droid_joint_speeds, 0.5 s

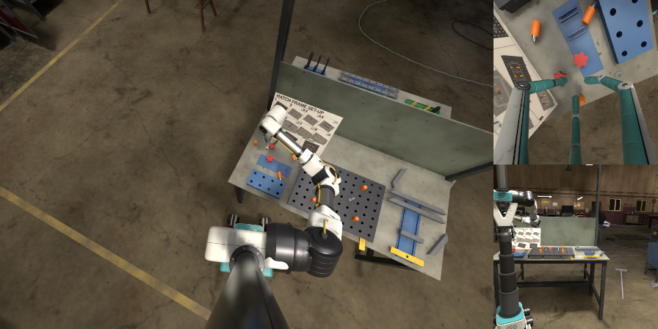R joints 50 21 -59 92 53 -103 -47, 587 -79 973, 0 0 -100, -24 97 0, 40, tips 0 -27 199, 23 13 199, -23 13 200. Torso joints 540. Base. Camera 31 -1 2039, 36 4 -93, 11 -99 0

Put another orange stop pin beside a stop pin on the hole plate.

[0.15, -0.37, -0.11, -0.61, -0.05, 0.20, -0.12, 0.77, 0.000, 0.000, 0.000, 0.000, 0.000, 0.000, 0.000, 0.000, 0.000, 0.000, 0.000, 0.000, 0.000]
